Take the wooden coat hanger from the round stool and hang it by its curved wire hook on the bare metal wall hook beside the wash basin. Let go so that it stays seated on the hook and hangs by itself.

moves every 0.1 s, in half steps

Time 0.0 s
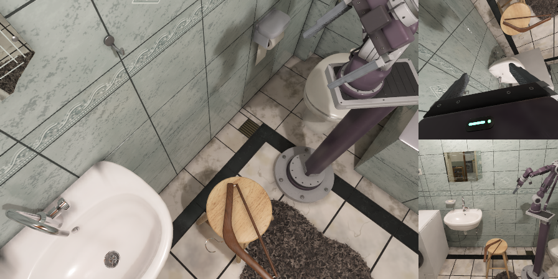C565 R556615346440580500539530413110e632557398

hold
R497502497499500498500
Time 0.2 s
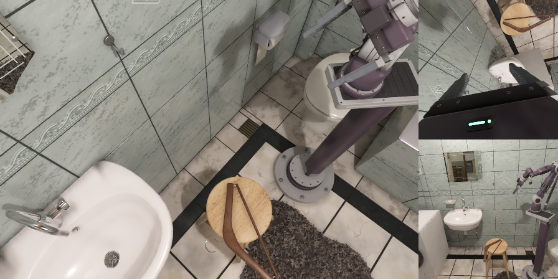C565 R556615346440580500539530413110e632557398

R490506491495502493500
R481512480491504489500
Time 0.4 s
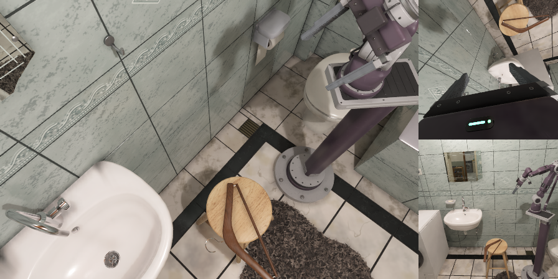C565 R555615345443582499539526412110e631557397

R471518469486508482500
R463528459480510478500
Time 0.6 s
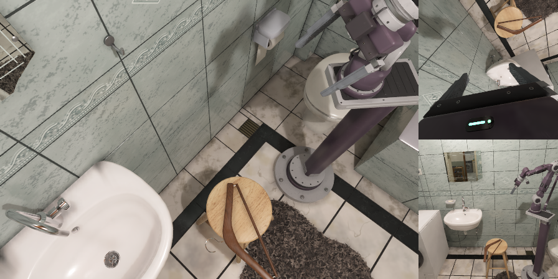C565 R552618342449586496538519409110e628555393

R458536453475512478500
R456544449473514479500
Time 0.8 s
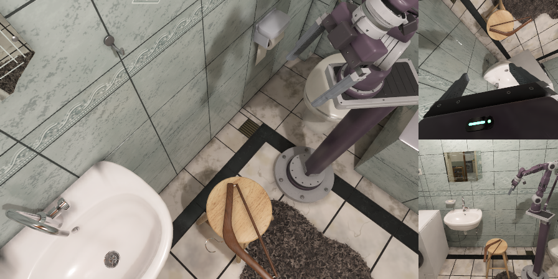C565 R547622337456589491535508407110e622553388

R456550449473518479500
R458558448472520481500
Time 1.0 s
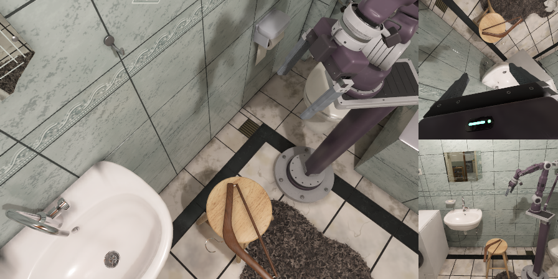C565 R543627332462591485529497404110e616551382

R461566449473522483500
R462572451472524486500
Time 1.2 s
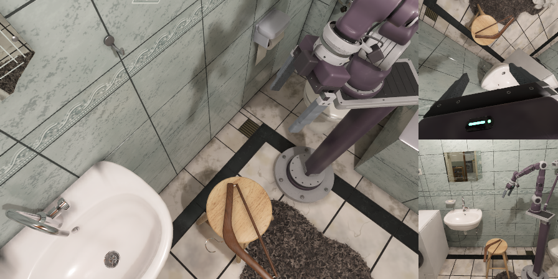C565 R539634326466592480521486403110e610550376

R464576452473526488500
R467584453474526490500
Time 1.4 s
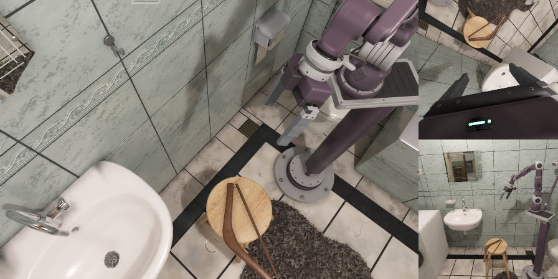C565 R535642321468591474511477403110e604550369

R470588456476528489500
R471596458476530491500
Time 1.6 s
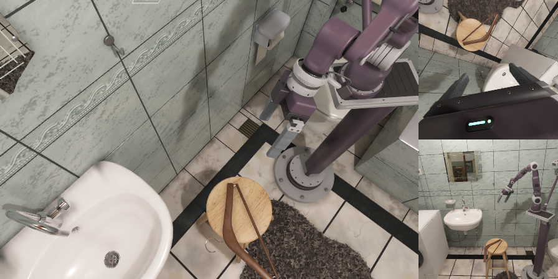C565 R532652317469590470500468405110e597551362

R474600459479532492500
R478602464482532493500
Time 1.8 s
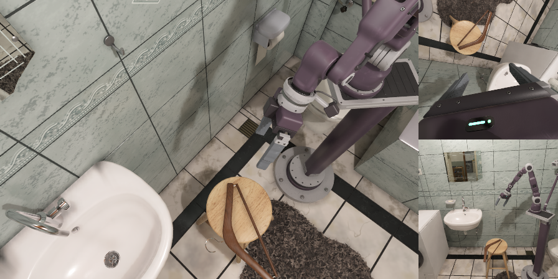C565 R529662313468589467489462408110e589554354

R483604466483532492500
R487606469483532492500
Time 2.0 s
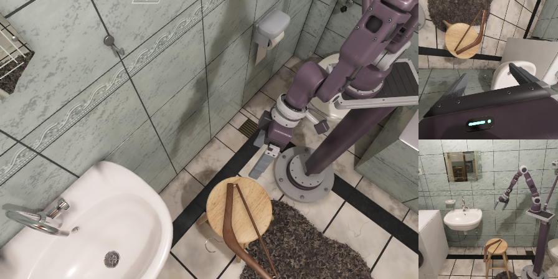C565 R527673309467588466477458412110e580559347

R488608472485530491460
R492608475488530492460e411576445
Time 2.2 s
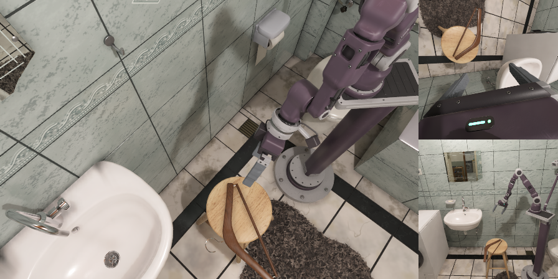C565 R526684307466587465467454417110e571565341

R493610475490530491460e417586444
R497610477492530491500e429592446
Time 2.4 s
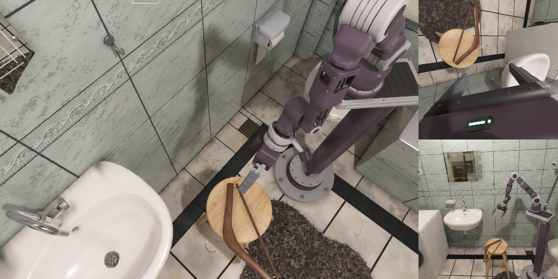C565 R525695304464587466457453423110e562574335

R500610480493530490500e437596449
R504612483495528489500
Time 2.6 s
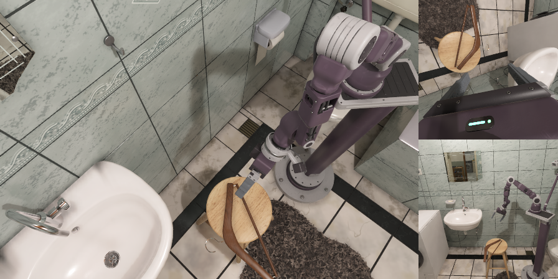C565 R525706302464588468448453429094e555584330

R504612485496528486460
R509614485497526484460
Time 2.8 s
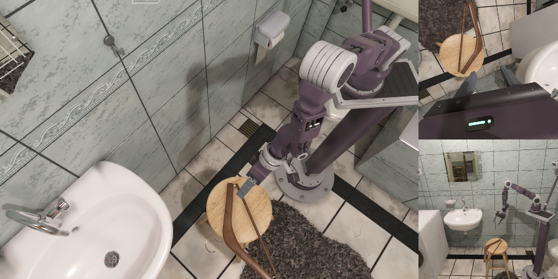C565 R525718301465589471439455435054e550594325

R510614487497526484462
R511610491499524483500e476600474
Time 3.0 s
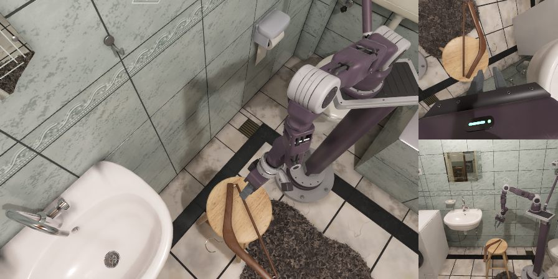C565 R526730300468591473431458441026e547605322

R514612492501522482500e483598477
R517612493502522480500e491598478
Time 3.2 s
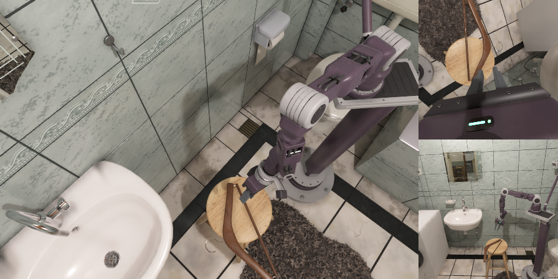C565 R528741299472593476424463447026e545615319

R519612494504520479500e498598479
R521610498503520477500e505598481
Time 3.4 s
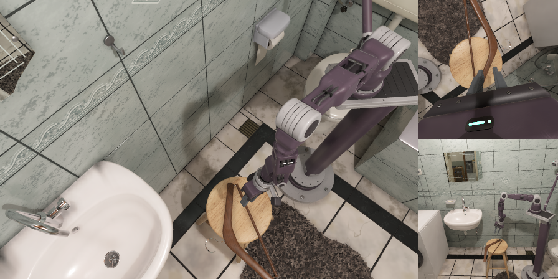C565 R529753298477595479418470452026e545625317

R523608499504518474500e514598481
R524606500503516472500e521598482
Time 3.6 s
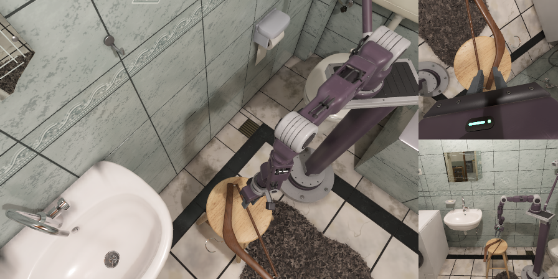C565 R532764298485597482412479457026e546635314

R522596499504514474500
R519574503504510479500
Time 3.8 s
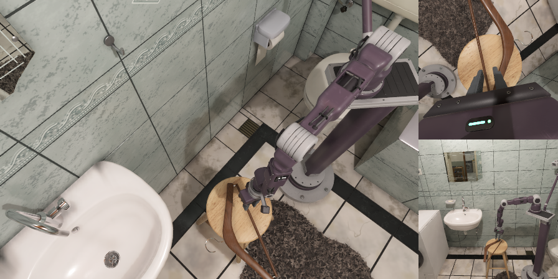C565 R534774298494599484409488461026e549645313

R515554500502506484500
R509528501501504491500
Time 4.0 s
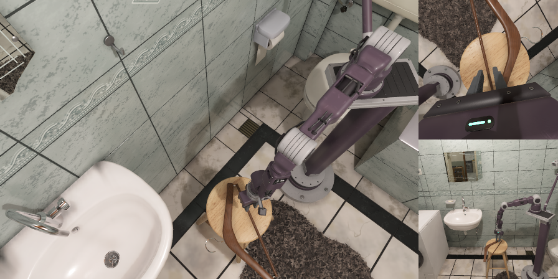C565 R535778298498599485407493463026e551652313

R503512501
hold
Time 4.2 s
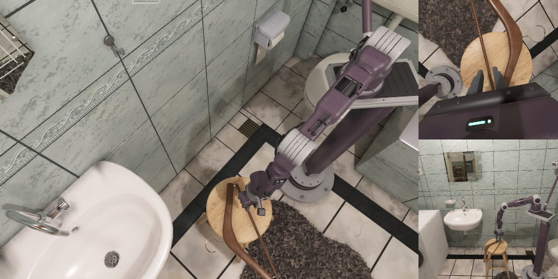C565 R535779299499599485407493463026e551654313

hold
R500502500
R500512500
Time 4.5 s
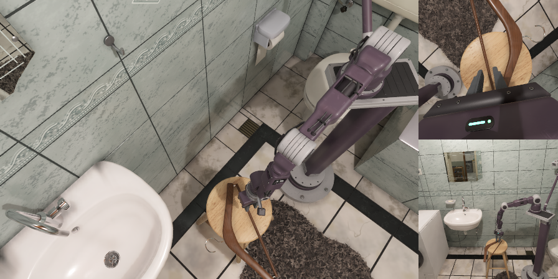C565 R535779299499599485407493463026e551654313

R498528501498498501500
R496548502
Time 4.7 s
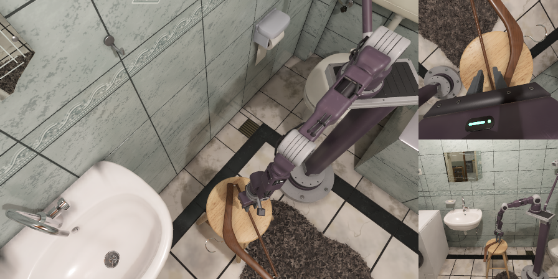C565 R535782299499599484407493463026e552656314

R497564503e525572509
R498562501e532574508
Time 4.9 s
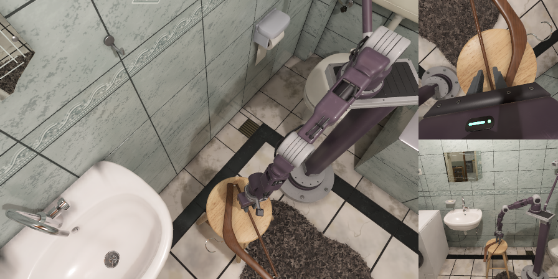C565 R535788299499599484407493463026e554664315

R501552497
R500542500
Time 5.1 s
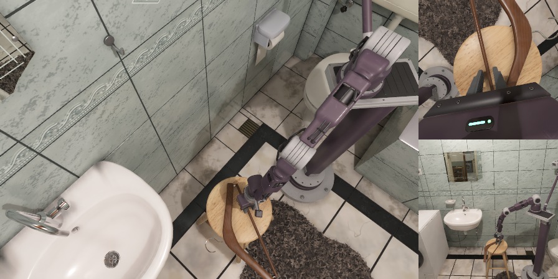C565 R535794299499599484408493462026e557670316

R500536500
R498530501
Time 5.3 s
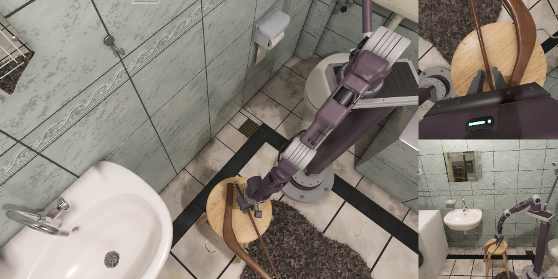C565 R535797299499599484408493462026e559675317

R500526500
hold
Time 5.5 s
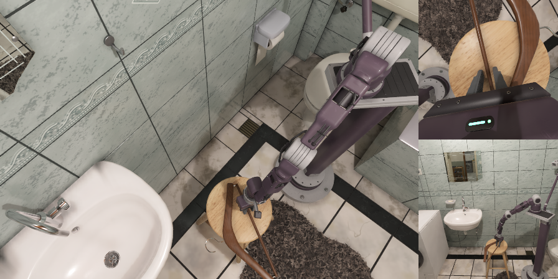C565 R535800299499599484408493462026e561679318

R499506498
R499506498501500502474
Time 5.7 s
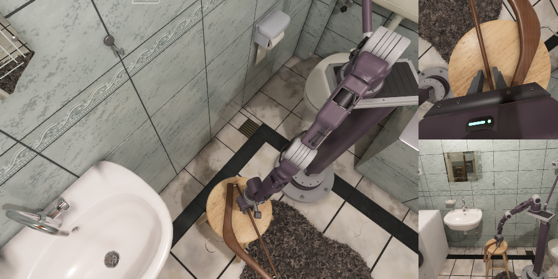C565 R535800299499599484408493462027e561679318

hold
R500506500498500501500
